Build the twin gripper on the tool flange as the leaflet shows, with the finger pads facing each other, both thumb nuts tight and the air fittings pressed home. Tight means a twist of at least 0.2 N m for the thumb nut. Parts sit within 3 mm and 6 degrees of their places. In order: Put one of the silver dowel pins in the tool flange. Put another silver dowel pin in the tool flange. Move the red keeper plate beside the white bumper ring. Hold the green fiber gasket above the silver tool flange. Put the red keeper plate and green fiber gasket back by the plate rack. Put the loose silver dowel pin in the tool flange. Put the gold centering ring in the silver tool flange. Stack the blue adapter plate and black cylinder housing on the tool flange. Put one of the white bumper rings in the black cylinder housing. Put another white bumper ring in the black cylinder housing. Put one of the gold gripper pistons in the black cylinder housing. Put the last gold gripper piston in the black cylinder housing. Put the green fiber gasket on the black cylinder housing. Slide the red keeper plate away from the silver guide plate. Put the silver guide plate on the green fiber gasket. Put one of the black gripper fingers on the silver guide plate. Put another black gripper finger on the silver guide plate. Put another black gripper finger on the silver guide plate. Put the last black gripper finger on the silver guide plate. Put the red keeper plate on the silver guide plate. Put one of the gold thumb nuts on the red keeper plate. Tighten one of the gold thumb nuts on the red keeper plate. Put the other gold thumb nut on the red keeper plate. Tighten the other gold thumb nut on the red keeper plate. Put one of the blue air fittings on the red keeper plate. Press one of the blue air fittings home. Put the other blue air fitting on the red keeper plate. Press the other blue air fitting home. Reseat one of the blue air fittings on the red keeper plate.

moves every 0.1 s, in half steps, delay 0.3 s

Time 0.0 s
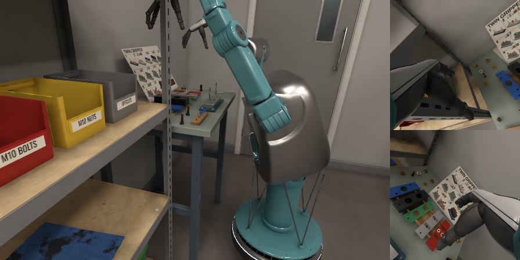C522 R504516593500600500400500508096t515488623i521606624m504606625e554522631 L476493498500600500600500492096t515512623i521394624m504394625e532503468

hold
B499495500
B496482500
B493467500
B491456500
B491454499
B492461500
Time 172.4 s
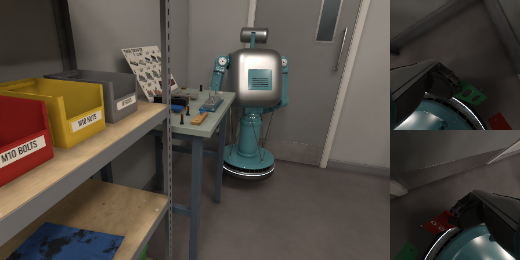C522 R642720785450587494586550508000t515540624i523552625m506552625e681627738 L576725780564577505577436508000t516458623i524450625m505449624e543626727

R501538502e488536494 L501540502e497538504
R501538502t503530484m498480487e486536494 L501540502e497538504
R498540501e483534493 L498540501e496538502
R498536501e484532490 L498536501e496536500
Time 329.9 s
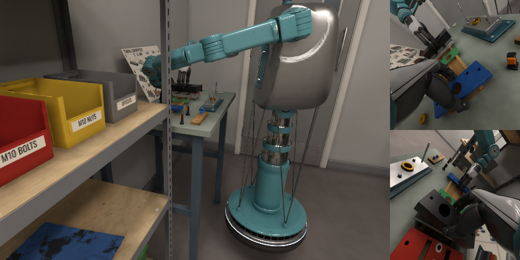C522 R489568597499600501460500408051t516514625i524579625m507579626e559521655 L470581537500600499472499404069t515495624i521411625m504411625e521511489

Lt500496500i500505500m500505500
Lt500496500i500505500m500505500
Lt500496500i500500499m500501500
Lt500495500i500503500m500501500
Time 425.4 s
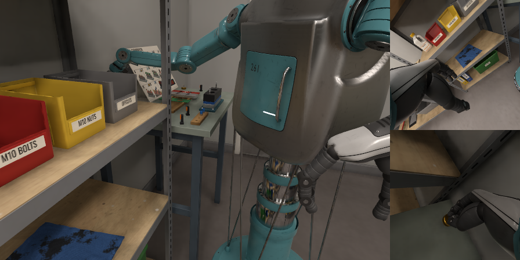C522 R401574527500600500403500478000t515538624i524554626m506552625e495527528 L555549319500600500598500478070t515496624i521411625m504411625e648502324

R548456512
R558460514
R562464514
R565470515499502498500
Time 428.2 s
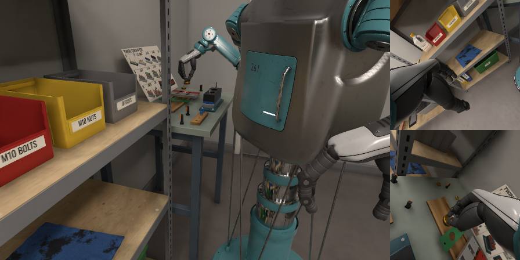C522 R496550551500600500402500481000t515538624i524554626m506551624e573539534 L555549319500600500598500478070t515496624i521411625m504411625e648502324

R569512514e537502462
R568516512
R565522511
R553524508
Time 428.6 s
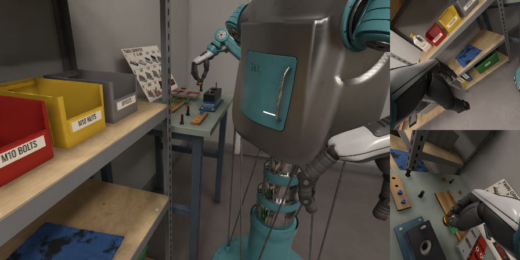C522 R512552554500600500402500482000t515538624i524554626m506551624e584539526 L555549319500600500598500478070t515496624i521411625m504411625e648502324

R535522503
R516512501
hold
hold
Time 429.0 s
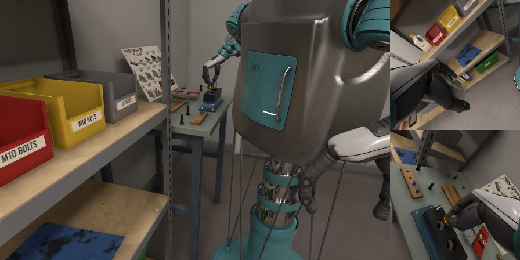C522 R525557556500600499402500482000t515538624i524554626m506551624e591539518 L555549319500600500598500478070t515496624i521411625m504411625e648502324

R501502502496502502500
R501504502495502504500
R501506502495500507500
R500508500493500508500
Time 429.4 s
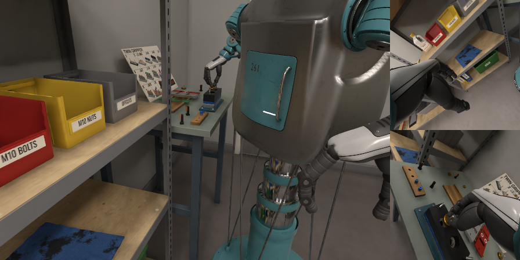C522 R526558556500600499402500482000t515538624i524554626m506551624e591539516 L555549319500600500598500478070t515496624i521411625m504411625e648502324

R503508501492500506500
R503506501494500505500
R500506500
R500506500
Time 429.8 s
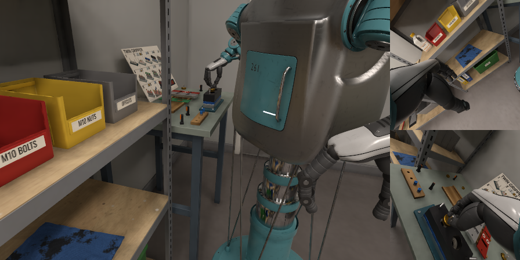C522 R526559556495600494402494483000t515538624i524554626m506551624e591540515 L555549319500600500598500478070t515496624i521411625m504411625e648502324

hold
hold
hold
R498500501498500501500
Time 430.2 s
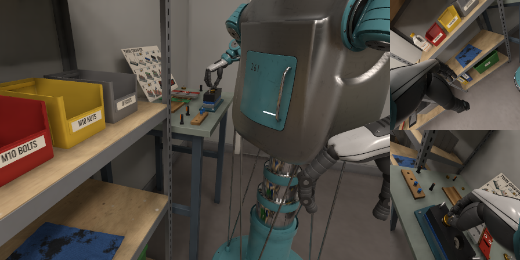C522 R526560556493599492402492483000t515538624i524554626m506551624e591541515 L555549319500600500598500478070t515496624i521411625m504411625e648502324

hold
R499502498
R501504497
R502506499
R501506502
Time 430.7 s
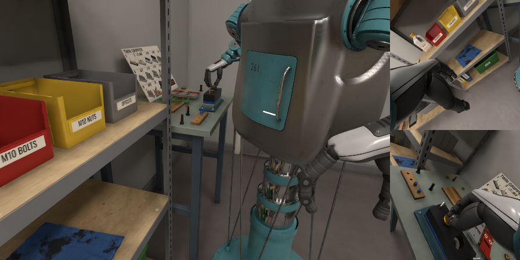C522 R526561556493599491402491483000t515538624i524554626m506551624e590541515 L555549319500600500598500478070t515496624i521411625m504411625e648502324

R500508500
R499510498
R499510498
R499508498
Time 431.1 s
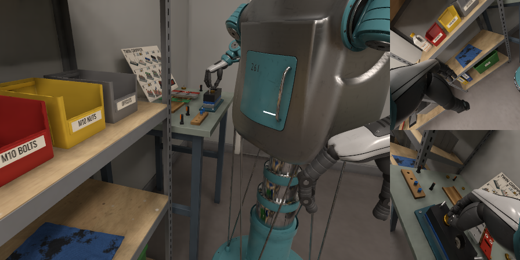C522 R526562556493599491402491483000t515539624i524553626m506551624e590541514 L555549319500600500598500478070t515496624i521411625m504411625e648502324

hold
hold
R500500500
hold
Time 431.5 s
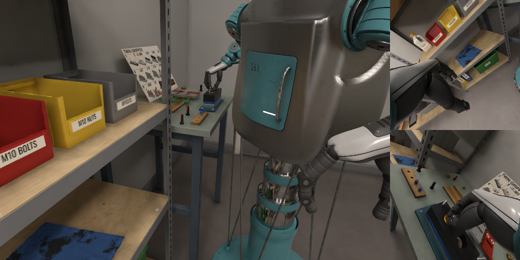C522 R526563556493599491402492483000t515539623i524553626m506551624e590542514 L555549319500600500598500478070t515496624i521411625m504411625e648502324

hold
R500500500
R500502500
Rt501503499i499499499m501501500
Rt500494500i501510501m501510501
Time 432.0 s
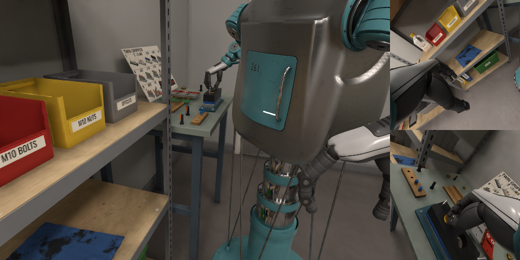C522 R526564556493599491402491483000t515539623i524553626m506551624e590542514 L555549319500600500598500478070t515496624i521411625m504411625e648502324

Rt500488501i501514501m501514501
Rt500487501i501512500m500515501
Rt500491501i499508499
Rt500493501i499503499
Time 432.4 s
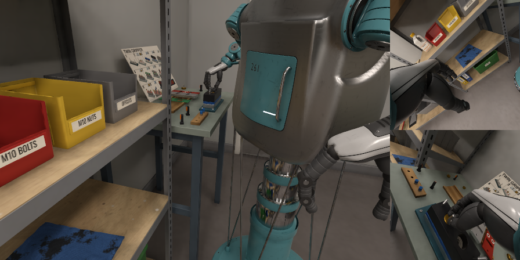C522 R526564556493599491402491483011t515534624i524561626m507559625e590542513 L555549319500600500598500478070t515496624i521411625m504411625e648502324

Rt500494500m500501500
Rt499495500
Rt499495500
hold
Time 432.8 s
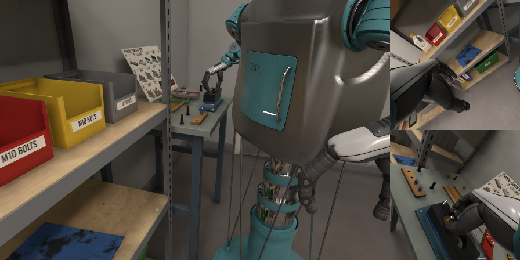C522 R526564556493599491402491483025t516528624i524568626m506568625e590542514 L555549319500600500598500478070t515496624i521411625m504411625e648502324

hold
R500486500t499497501i500501500m500501500
R495468504
R484452512t500501500
R470444521e481486549
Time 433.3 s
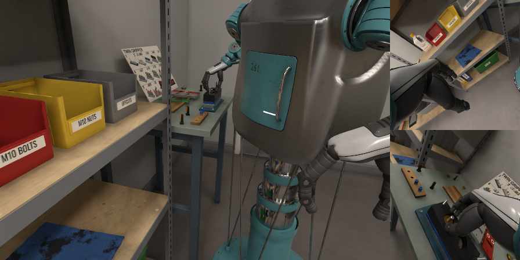C522 R526563556493599491402492483029t515524624i524568626m506568625e590542514 L555549319500600500598500478070t515496624i521411625m504411625e648502324

R457452530500502500500t501503500
R448466539502504499500
R443478543504506498500t500501500
R440486546504506498500
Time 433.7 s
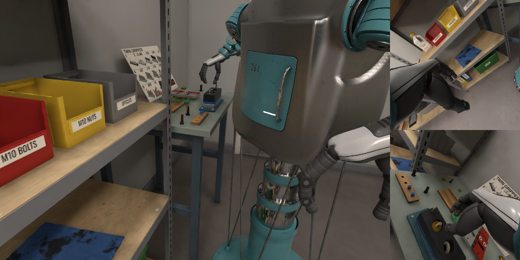C522 R521553559493599491402492483031t515523624i524569626m506569625e589539521 L555549319500600500598500478070t515496624i521411625m504411625e648502324

R441492548505504497500
R442496550505504497500
R442498550504506498500
R443500552504506498500
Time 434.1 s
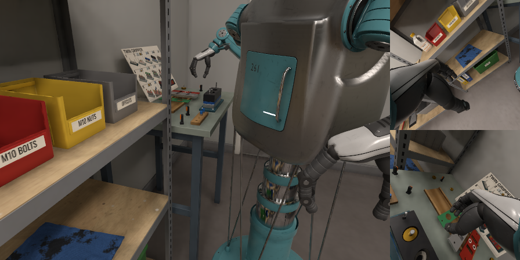C522 R509548569494600493401493487029t515525624i524569626m506569625e580535533 L555549319500600500598500478070t515496624i521411625m504411625e648503324

R445502551505506497500
R445502551505506497500
R446502553504506498500
R446502553504504498500
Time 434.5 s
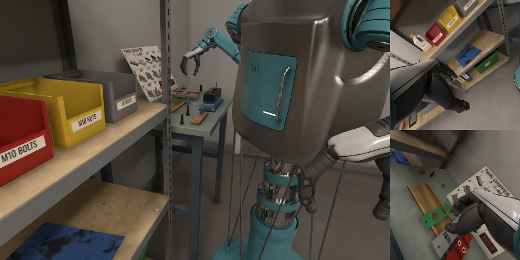C522 R496548580496600496401496490029t515525624i524569626m506569625e570531543 L555549319500600500598500478070t515496624i521411625m504411625e648503324

R447504552505504497500
R449504551505506497500
R458502542
R470502530502502499500
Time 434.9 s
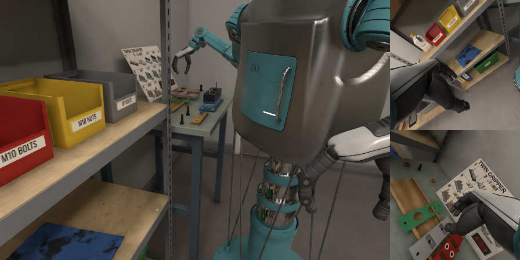C522 R484549592498600498400498494029t515525624i524569626m506569625e558525550 L555549319500600500598500478070t515496624i521411625m504411625e648503324

R484502517503502501500
hold
hold
hold
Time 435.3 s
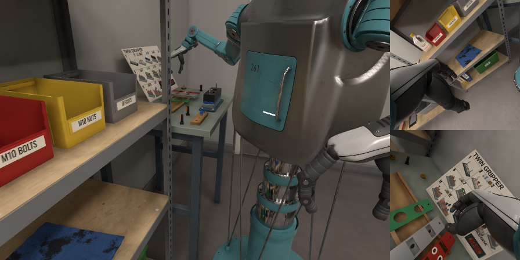C522 R476549600500600500400500497029t515525624i524569626m506569625e547520554 L555549319500600500598500478070t515496624i521411625m504411625e648503324

hold
R499500498
R496500495 B499499499
R494500492 B498498498
R493500490 B498497497
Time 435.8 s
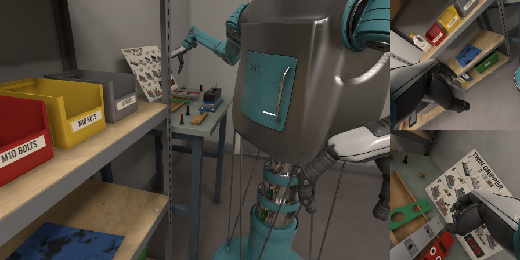C522 R476549600499600501400499497029t515525624i524569626m506569625e547520554 L555549319500600500598500478070t515496624i521411625m504411625e648503324

R491500486500498500500 B498496497
R487500482 B497495496
R485502478500498500500 B496494495
R486500476 B495494495
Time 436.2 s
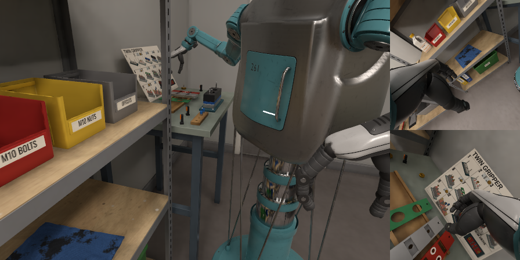C522 R476549600499600501400499497029t515525624i524569626m506569625e548520555 L554549321500600500597500477070t515496624i521411625m504411625e648503324

R485500474500498500500 B495493494
R482500471500496500500 B495492493
R479502470 B494491493
R477500467498496501500 B493491493
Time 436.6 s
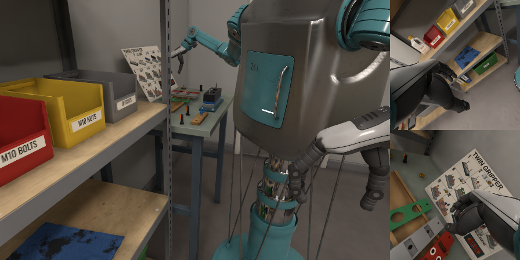C522 R476549600499600501400499497029t515525624i524569626m506569625e550522558 L553549325500600500597500476070t515496624i521411625m504411625e647503326

R478500464 B493491492
R476500460500496500500 B493490491
R473500458499496498500 B493489491
R471500458500496500500 B492488490
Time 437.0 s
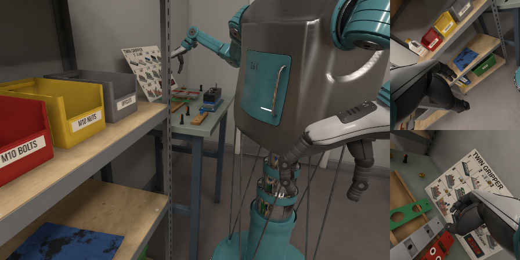C522 R476550600499600501400499497029t515525624i524569626m506569625e555524563 L551549331500600500596500473070t515496624i521411625m504411625e645503330

R470500457500496500500 B492488490
R471500454498496501500 B491488490
R469498453498496501500 B491488490
R470500452500494500500 B491487489
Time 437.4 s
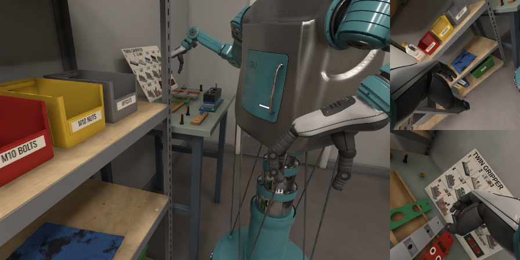C522 R476550600500600501400500497029t515525624i524569626m506569625e558525570 L549549338500600500596500470070t515496624i521411625m504411625e642503335

R469500450500494500500 B491487489
R467500449498496501500 B491487489
R467500449498496501500 B490486488
R467500449500494500500 B490486488
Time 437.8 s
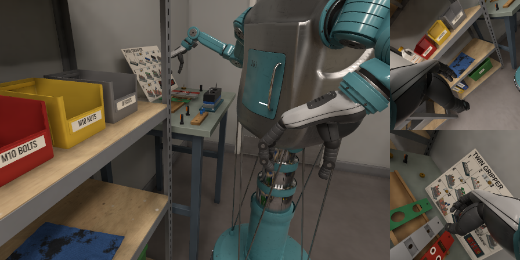C522 R476550600500600501400500497029t515525624i524569626m506569625e562525577 L547549346500600500594500467070t515496624i521411625m504411625e640503340

R468500451500494500500 B491487489
R469500449500496500500 B491487489
R468500447500496500500e485492505 B490486488
R467500449498494501500 B490486488
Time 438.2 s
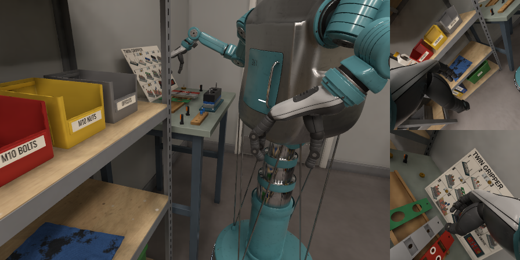C522 R476550600500600501400500497029t515525624i524569626m506569625e565525586 L546549355500600500593500464070t515496624i521411625m504411625e638503345

R469500453 B491487489
R468500451500496500500 B491488490
R469500450501496502500 B491488490
R471498454501496502500 B492488489
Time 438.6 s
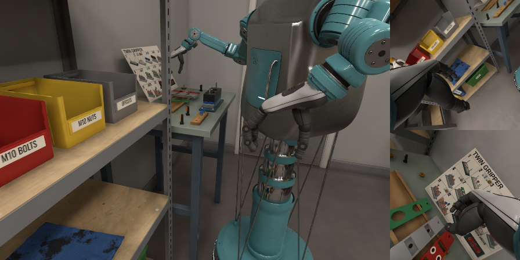C522 R476550601500600500400500497029t515525624i524569626m506569625e567524593 L544549362500600500592500461070t515496624i521411625m504411625e637502349

R473500458500496500500 B492488490
R471500458498496501500 B492488491
R473498458498496501500 B492489491
R476500460500496500500 B493490491
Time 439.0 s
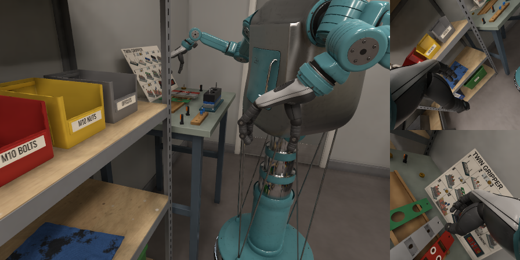C522 R476550600500600501400500498029t515525624i524569626m506569625e569521603 L543549371500600500591500457070t515496624i521411625m504411625e635502355

R478500464500496500500 B493490491
R477500467500496500500 B493491492
R479500470 B494492493
R482500471500498500500e483478506 B495492494
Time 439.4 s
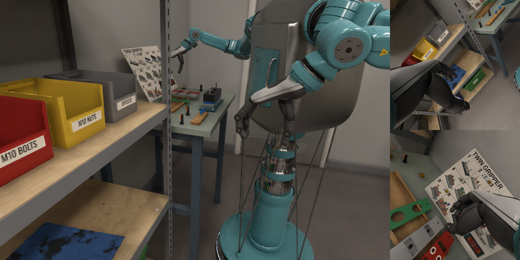C522 R476550600500600501400500497029t515525624i524569626m506569625e570519609 L543549377500600500589500455070t515496624i521411625m504411625e634502358

R483500473498496501500 B495493494
R484500476 B496494495
R488500479 B496494495
R489500481500498500500 B497495496
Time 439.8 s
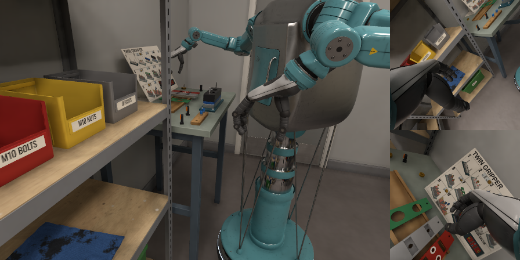C522 R476549601500600501400500497029t515525624i524569626m506569625e570515615 L542549382500600500588500453070t515496624i521411625m504411625e633502362

R491500486 B497496497
R492500488 B498497498
R496498491 B499498498
R497500495
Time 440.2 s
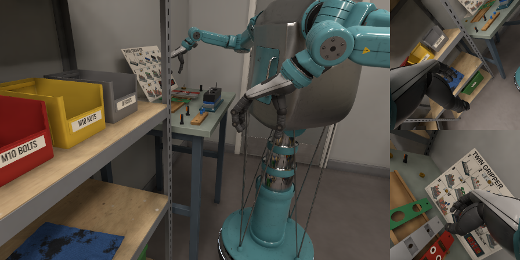C522 R476550601500600500400500497029t515525624i524569626m506569625e570512619 L542549386500600500588500452070t515496624i521411625m504411625e633502364

R496500495 B499499499
R492500488500498500500 B499498498
R490500480 B498495496
R489500472500496500500 B498491494
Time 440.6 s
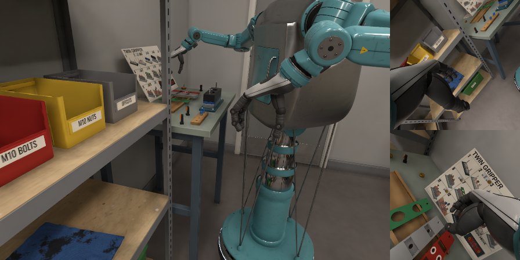C522 R476550600500600500400500498029t515525624i524569626m506569625e570510621 L542549387500600500588500452070t515496624i521411625m504411625e633502365

R486500467 B497489493
R486500467500498500500e477454507 B497489492
R488500470500498500500 B497491493
R491500478 B498493495
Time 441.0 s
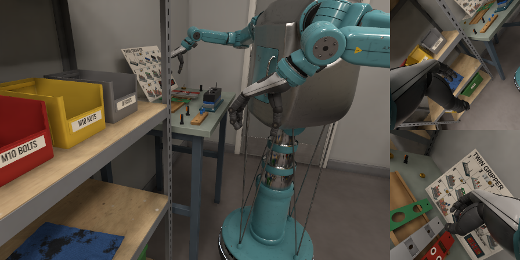C522 R476549600500600501400500497029t515525624i524569626m506569625e569507624 L541549391500600500587500450070t515496624i521411625m504411625e631502367

R495498489
R498500496
hold
hold
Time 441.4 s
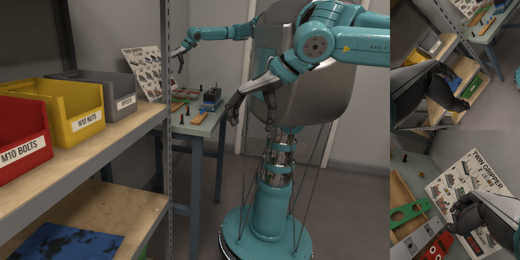C522 R476549601500600501400500498029t515525624i524569626m506569625e567497630 L540549396500600500586500449070t515496624i521411625m504411625e629502371

hold
hold
B498495496
B495483489
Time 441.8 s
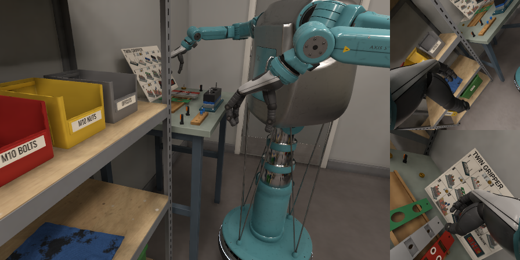C522 R476550600500600501400500498029t515525624i524569626m506569625e567496630 L540549395500600500586500449070t515496624i521411625m504411625e629502371

B492470480
B488459472
B485450466
B483445462
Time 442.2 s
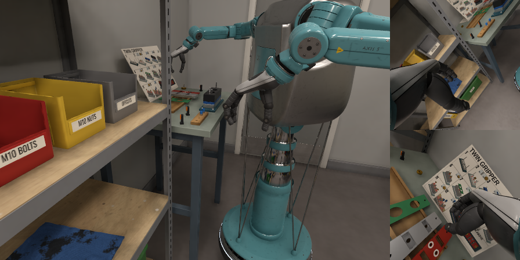C522 R479549607500600501400500500029t515525624i524569626m506569625e570496634 L538549401500600501585500447070t515496624i521411625m504411625e628502373

B482444461
B483447463
B485452467
B488461473
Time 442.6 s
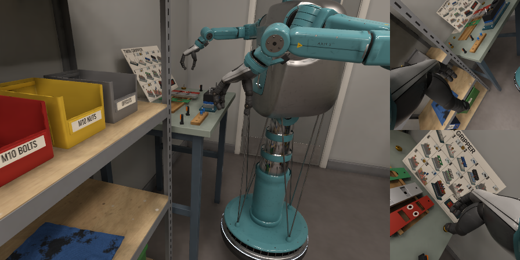C522 R500550649500600501401500512029t515525624i524569626m506569625e594496665 L532549437500600500577500437070t515496624i521411625m504411625e618502399

B492472480
B495485489
hold
hold
